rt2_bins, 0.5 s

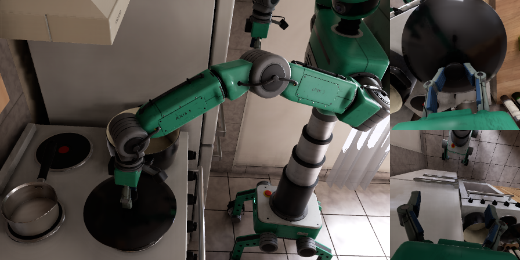R 329 21 298, 0 0 -100, 0 100 0, 116. L 640 565 141, 5 0 -100, 0 100 0, 38. Camera 465 1094 846, 3 -76 -65, -99 -10 7

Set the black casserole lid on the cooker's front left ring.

0 128 127 128 128 128 128 0 128 118 71 128 128 128 255
